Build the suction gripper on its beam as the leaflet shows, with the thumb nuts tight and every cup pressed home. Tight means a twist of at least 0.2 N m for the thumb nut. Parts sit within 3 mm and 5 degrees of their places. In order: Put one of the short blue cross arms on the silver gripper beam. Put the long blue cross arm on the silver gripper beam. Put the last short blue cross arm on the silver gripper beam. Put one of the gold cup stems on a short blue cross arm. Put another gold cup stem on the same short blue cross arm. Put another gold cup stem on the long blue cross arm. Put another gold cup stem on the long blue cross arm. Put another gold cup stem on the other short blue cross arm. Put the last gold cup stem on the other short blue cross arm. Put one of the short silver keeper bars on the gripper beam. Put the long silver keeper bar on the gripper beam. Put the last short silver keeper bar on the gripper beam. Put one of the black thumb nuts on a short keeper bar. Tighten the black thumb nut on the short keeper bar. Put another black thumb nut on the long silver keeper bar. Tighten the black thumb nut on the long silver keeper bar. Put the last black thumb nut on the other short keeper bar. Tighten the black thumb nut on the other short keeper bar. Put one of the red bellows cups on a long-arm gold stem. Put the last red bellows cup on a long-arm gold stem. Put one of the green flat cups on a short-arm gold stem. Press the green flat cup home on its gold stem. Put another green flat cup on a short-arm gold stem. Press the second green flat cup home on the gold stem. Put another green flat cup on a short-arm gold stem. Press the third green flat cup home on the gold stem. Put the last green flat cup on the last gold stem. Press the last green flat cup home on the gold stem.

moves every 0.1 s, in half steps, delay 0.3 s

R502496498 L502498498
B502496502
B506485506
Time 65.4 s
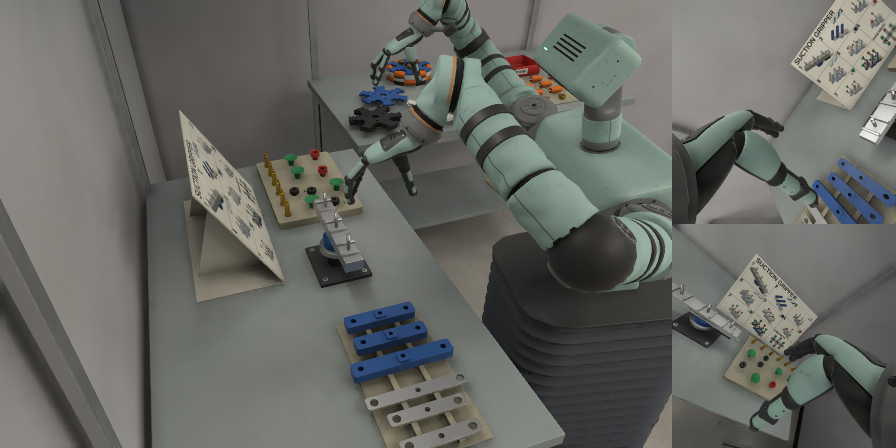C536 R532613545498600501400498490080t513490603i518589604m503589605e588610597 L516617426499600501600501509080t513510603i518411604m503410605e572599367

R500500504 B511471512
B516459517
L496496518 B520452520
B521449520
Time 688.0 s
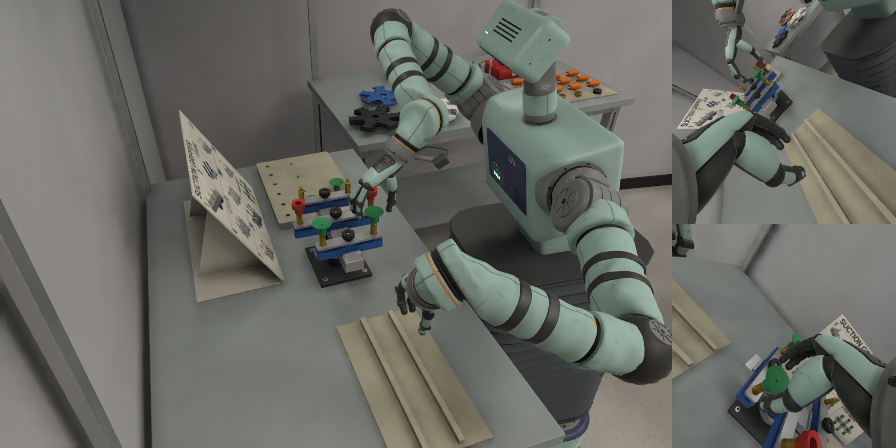C536 R515650467494600499408494461051t512507605i518572605m503571606e530585547 L528659399500600501531501405036t513485604i518436605m503437605e600644370

hold
R502494502500500498500
hold
hold
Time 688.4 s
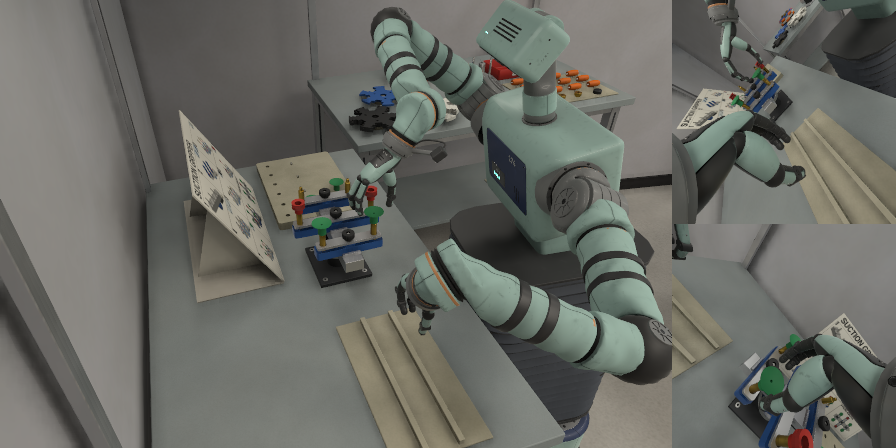C536 R515648468497600501408497461051t512507605i518572605m503571606e530585547 L528659399500600501531501405036t513485604i518436605m503437605e600644370

hold
Rt500504500i499495500m500494500
Rt500510500i499489500m500488500
Rt500510500i500488500m500487500
Rt500510500i500488500m500487500
Rt500511500i500487500m500487500
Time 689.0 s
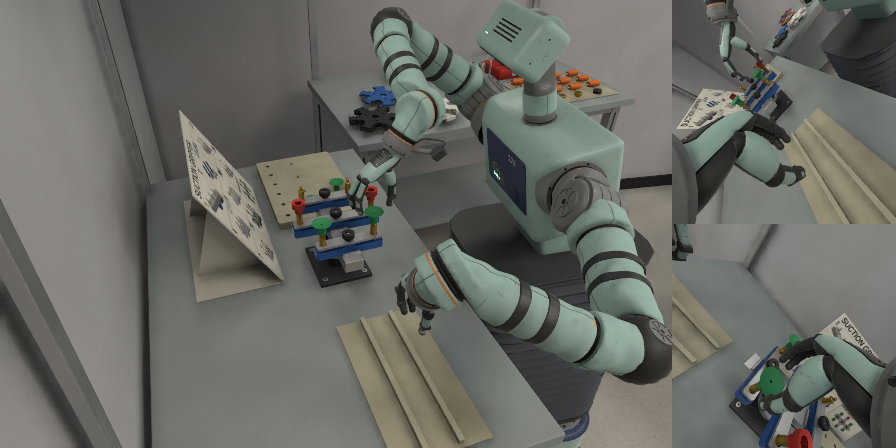C536 R515648468498600501408498461047t512509605i518569606m503568606e530585547 L528659399500600501531501405036t513485604i518436605m503437605e600644370

Rt500512500i500489500m500494500
Rm500495499
Rt500506499
Rt501504499i500496499m500497499
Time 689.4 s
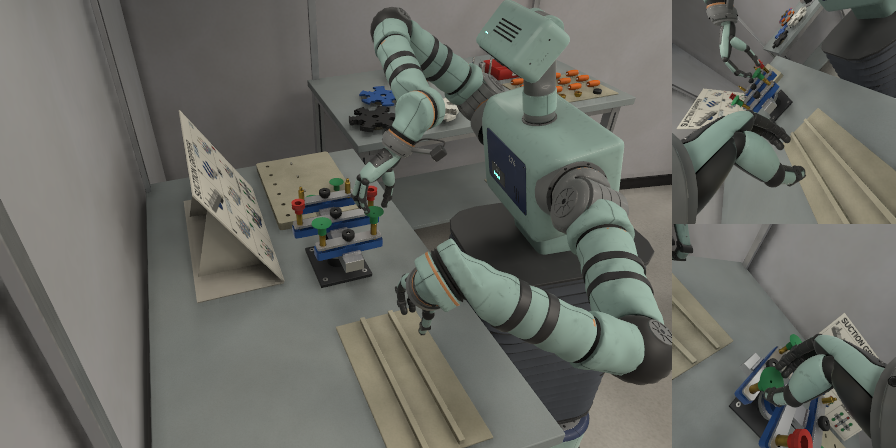C536 R515648468498600501408498461018t512522605i518554606m503552606e530585547 L528659399500600501531501405036t513485604i518436605m503437605e600644370

Rt500502500i500499500m500499500
Rt500501500
Ri500501500
R502500502
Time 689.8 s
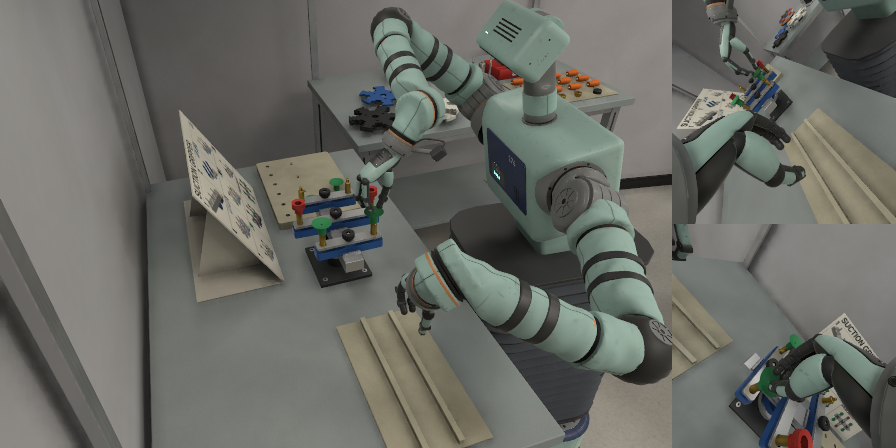C536 R515648468498600501408498461005t513530605i518547605m504548605e530585547 L528659399500600501531501405036t513485604i518436605m503437605e600644370

hold
R504500504
hold
R502498502
R502500502
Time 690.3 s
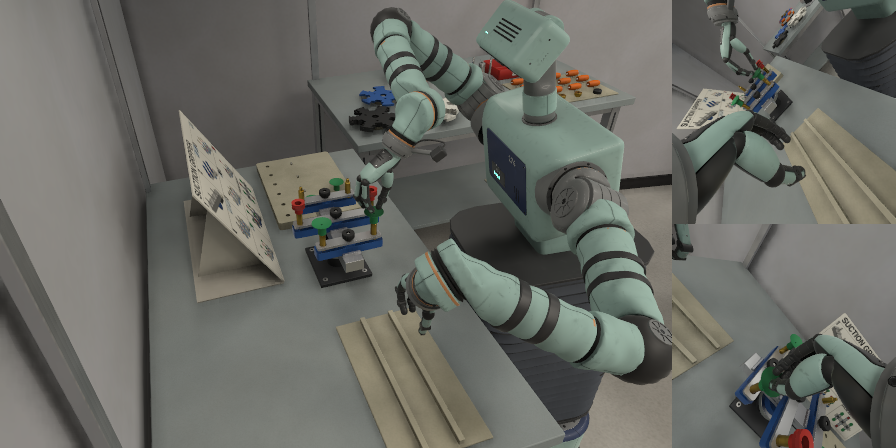C536 R515648468498600501408498461005t513531604i518548605m503548605e530585547 L528659399500600501531501405036t513485604i518436605m503437605e600644370

hold
R502500502
R502502502
R502504502
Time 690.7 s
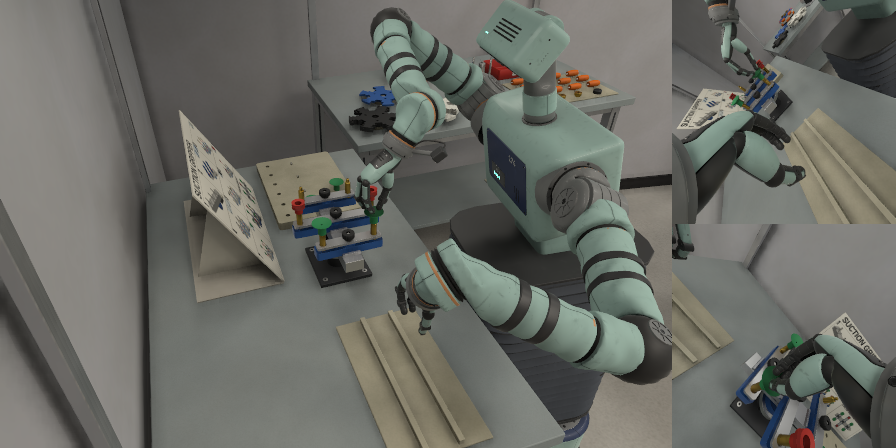C536 R515649468498600501408498461005t513531604i518548605m503548605e530585547 L528659399500600501531501405036t513485604i518436605m503437605e600644370

R502504502
R500506502t500499500
hold
hold
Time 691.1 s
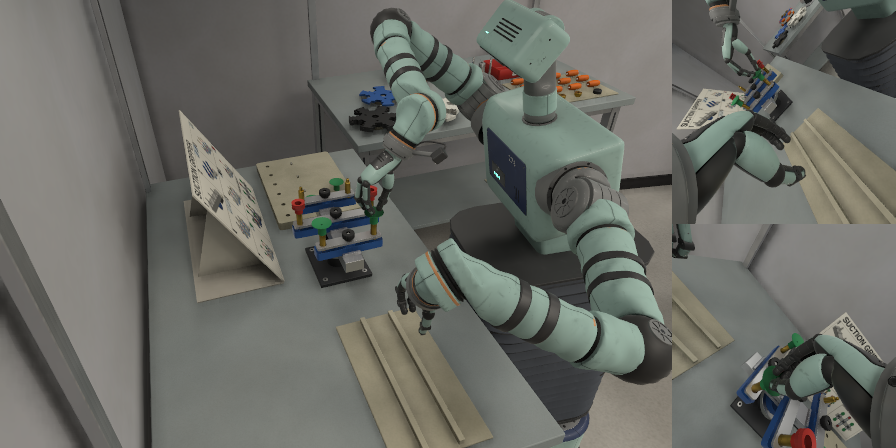C536 R515649468497600501408498461004t512531604i518548605m503548605e530585547 L528658399500600501531501405036t513485604i518436605m503437605e600644370

R502506504
hold
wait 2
R502502502
R502498502t501499501
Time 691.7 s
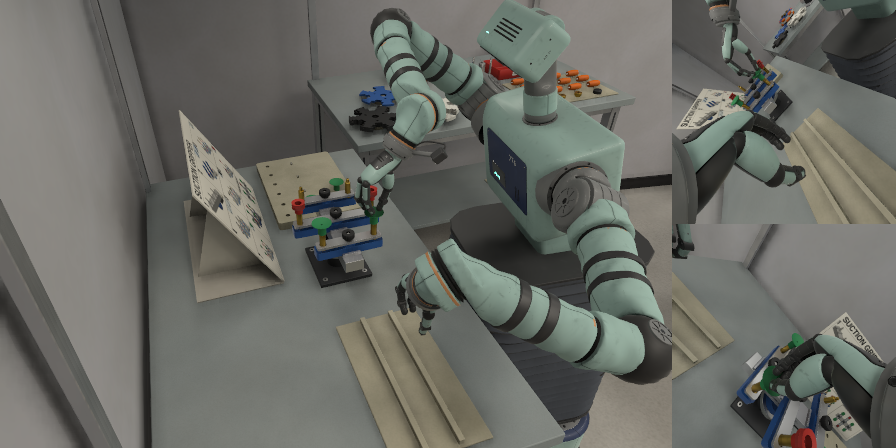C536 R515649468497600500408498461004t512531604i518548605m504548605e530585547 L528659399500600501531501405036t513485604i518436605m503437605e600644370

R502494502i500501500
R500492502
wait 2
Rt499501499
Ri500499500
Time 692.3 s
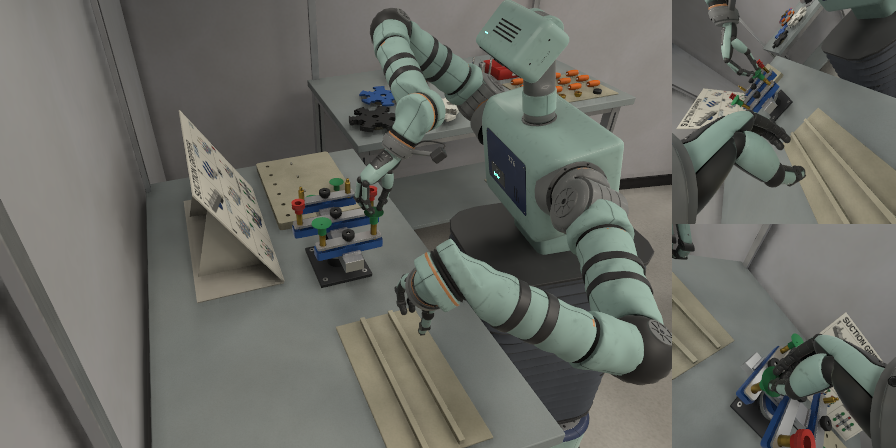C536 R515649467498600501408498461006t513530605i518548605m504548605e530585547 L528659399500600502531501405036t513485604i518436605m503437605e600644370

Rt499498500i500502500m500503500
Rt500492500i500508500m500508500
Rt500486500i500513500m500513500
Rt500483500i500517500m500515500
Rt500484500i500515500m500515500
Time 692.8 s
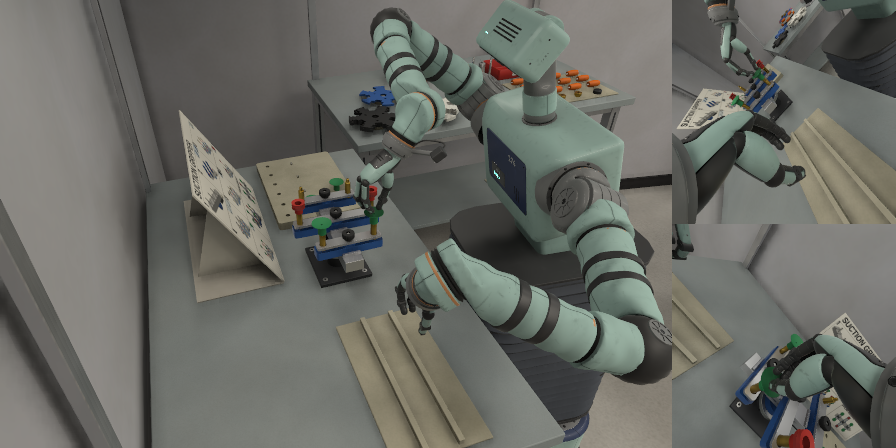C536 R515649467498600501408498461007t512529604i518549605m503550605e530585547 L528659399500600501531501405036t513485604i518436605m503437605e600644370

hold
hold
hold
hold
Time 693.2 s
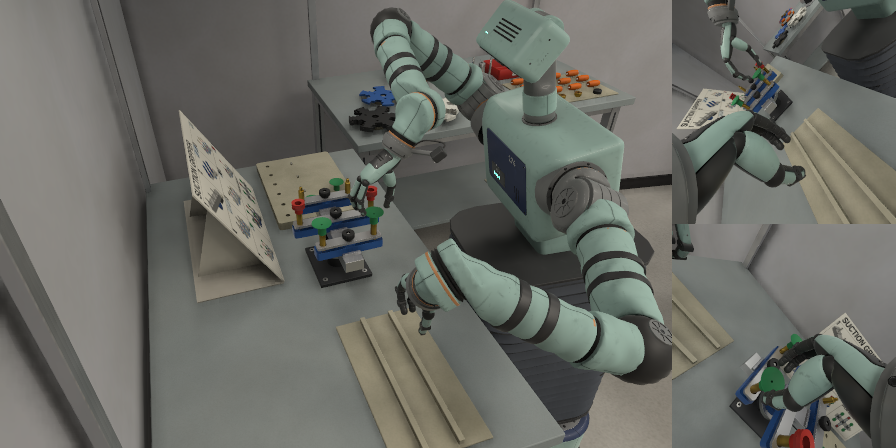C536 R515649467498600501408498461046t512510605i518569605m503569605e530585547 L528659399500600501531501405036t513485604i518436605m503437605e600644370

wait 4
R502498504
R502500504
R502502504
R502504502
R500504502
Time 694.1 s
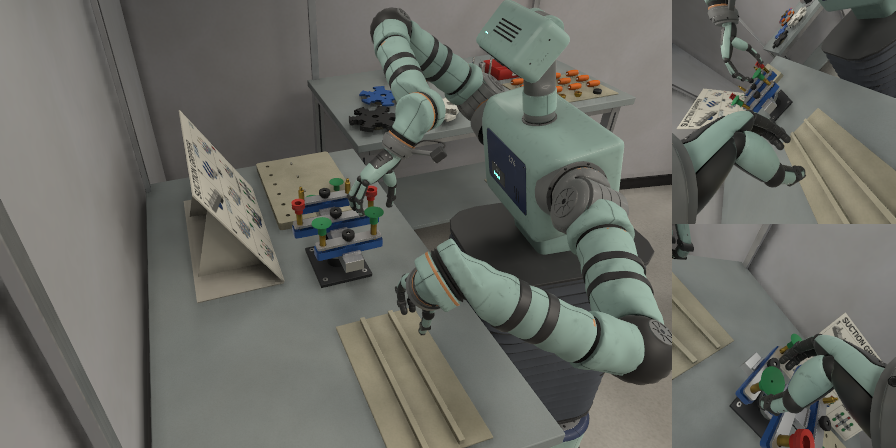C536 R515649468498600501408498461049t512508605i518570605m503570605e530585547 L528659399500600501531501405036t513485604i518436605m503437605e600644370

R500504504
R502506504
R502506504
hold
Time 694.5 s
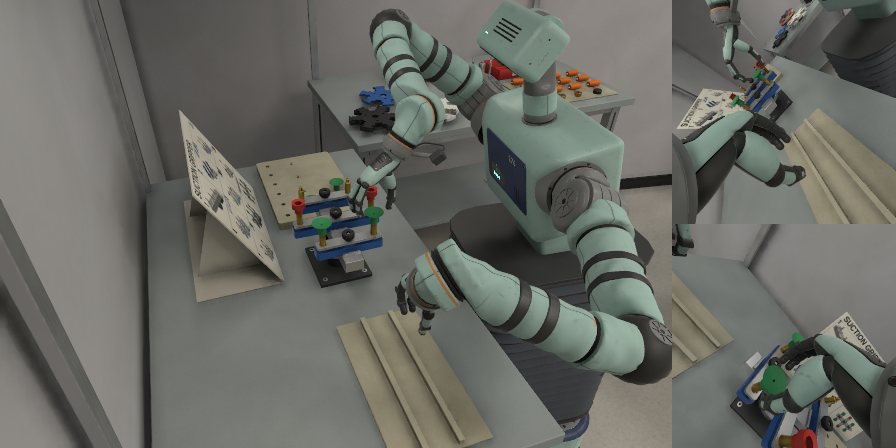C536 R515650468498600501408498461049t512508605i518570605m503570605e530586547 L528659399500600501531501405036t513485604i518436605m503437605e600644370

R500500502
hold
hold
hold
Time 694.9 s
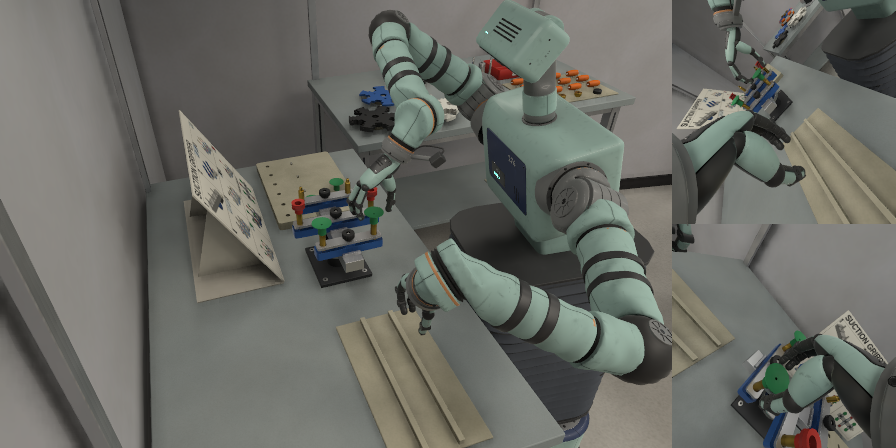C536 R515652468498600501408498461049t512508605i518570605m503570605e529586547 L528659399500600501531501405036t513485604i518436605m503437605e600644370

Rt500506500i500495500m500495500
hold
Rt500506500i500495500m500495500
Rt500505500i500495500m500495500
Ri500498500m500499500
Rt500505500i500497500m500499500
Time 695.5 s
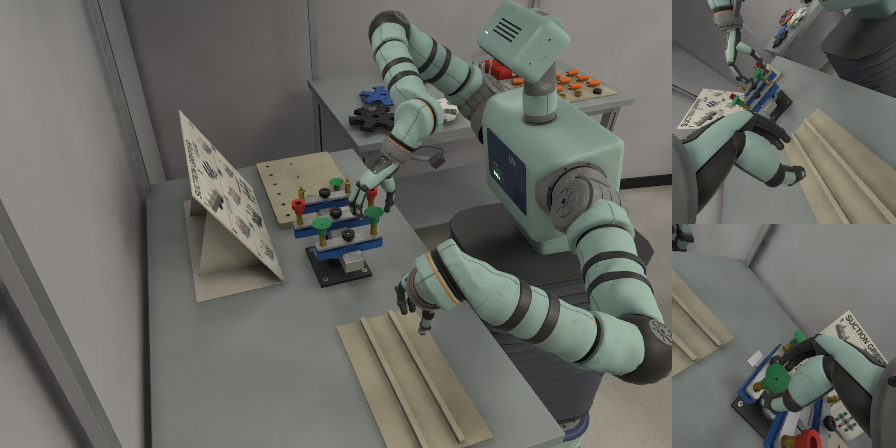C536 R514652468498600501408498461042t513512605i518567605m503567605e529587547 L528659399500600501531501405036t513485604i518436605m503437605e600644370

Rt500506499i500496500m500498500
Rt500504499i500497500
Rt500504499i500497499
hold
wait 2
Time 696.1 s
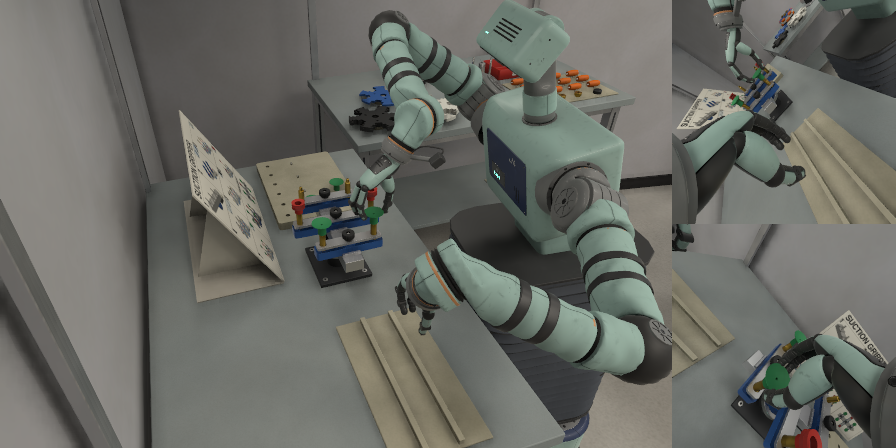C536 R514652468498600501408498461034t513516604i518562605m503562605e529587547 L528659399500600501531501405036t513485604i518436605m503437605e600644370

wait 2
Rt501505499i500497500
hold
R502494502
R502492502
R502490502
R502488502
R502488502t500506499
R502490504m500498499
R502494504i499496499
